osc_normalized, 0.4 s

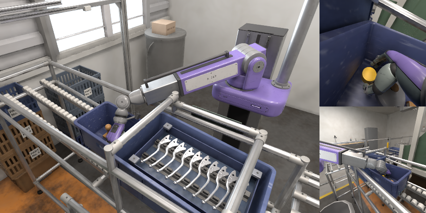R 605 -342 861, 0 26 -97, 100 1 0, 59, tips 15 10 122, 24 84 123, 6 85 123, -8 32 78, -18 32 70. Camera 1078 197 1603, -68 -46 -57, -57 82 0

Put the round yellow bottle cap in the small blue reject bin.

[0.003, 0.018, 0.208, 0.000, 0.000, 0.000, -0.23, 0.000, 0.008, 0.000, 0.000, -0.007, 0.000, 0.000, 0.000, 0.000, 0.000, 0.000, 0.000, 0.000, 0.000, 0.000]
